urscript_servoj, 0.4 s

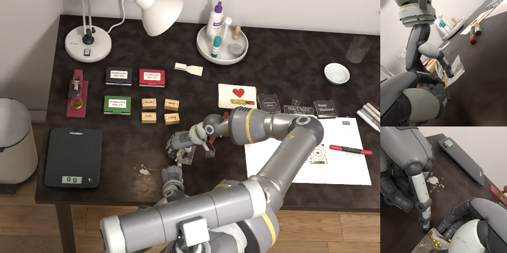R joints 101 87 -110 106 -74 26 138, 524 -383 772, -1 -1 -100, 74 67 -1, 23, tips 12 22 105, 18 58 105, 3 57 105, -11 58 102, -23 60 92. L joints 62 -10 -87 86 -8 -58 56, 475 -316 762, 24 -24 -94, -65 68 -34, 0, tips 27 -65 80, 24 -93 102, 5 -33 54, -8 -32 50, -18 -32 46. Torso joints 167. Camera -20 426 2360, 31 -48 -82, -72 -68 12
servoj([1.7567, 1.5152, -1.9273, 1.8449, -1.2854, 0.4477, 2.4156]) # right
rq_move(183) # right
set_thumb([0.012, 0.022, 0.105]) # right
set_index([0.018, 0.058, 0.105]) # right
set_middle([0.003, 0.057, 0.105]) # right
set_ring([-0.011, 0.058, 0.102]) # right
set_little([-0.023, 0.060, 0.092]) # right
servoj([1.0741, -0.1702, -1.5203, 1.5040, -0.1312, -1.0210, 0.9750]) # left
rq_move(255) # left
set_thumb([0.027, -0.065, 0.080]) # left
set_index([0.024, -0.093, 0.102]) # left
set_middle([0.005, -0.033, 0.054]) # left
set_ring([-0.008, -0.032, 0.050]) # left
set_little([-0.018, -0.032, 0.046]) # left
set_torso([0.167])

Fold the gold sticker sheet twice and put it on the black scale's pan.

servoj([1.7531, 1.5111, -1.9304, 1.8411, -1.2805, 0.4413, 2.4092]) # right
rq_move(176) # right
set_thumb([0.013, 0.021, 0.105]) # right
set_index([0.018, 0.060, 0.106]) # right
set_ring([-0.011, 0.057, 0.102]) # right
set_little([-0.022, 0.059, 0.092]) # right
servoj([1.0643, -0.2521, -1.5619, 1.4505, -0.1922, -1.1008, 0.9936]) # left
set_thumb([0.027, -0.066, 0.079]) # left
set_index([0.024, -0.092, 0.102]) # left
set_middle([0.004, -0.033, 0.054]) # left
set_ring([-0.008, -0.032, 0.049]) # left
set_little([-0.019, -0.031, 0.046]) # left
